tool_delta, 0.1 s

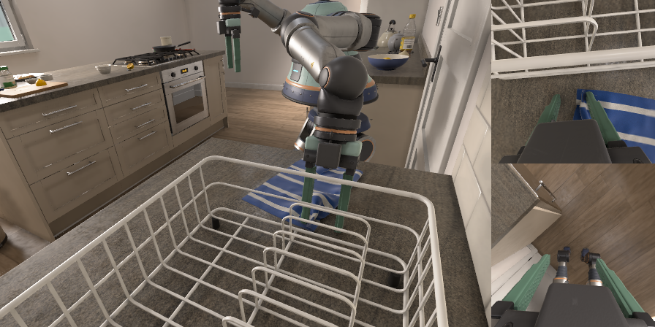R -46 143 953, 0 100 0, -30 0 95, 80. L 112 310 369, -13 95 -27, -89 0 45, 44. Camera 1236, -3 47 88, 100 5 0

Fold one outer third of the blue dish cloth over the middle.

R500500500 L498488502501500500499
